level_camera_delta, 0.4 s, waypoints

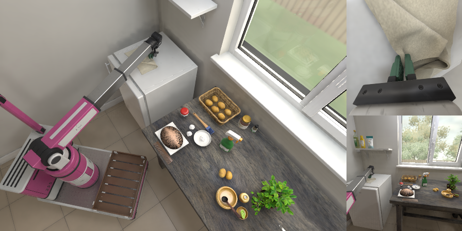R -192 1177 1255, -34 93 -12, -88 -36 -31, 8. Camera 1200, 0 87 50, 100 0 0

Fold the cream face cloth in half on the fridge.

R500488498501499496498
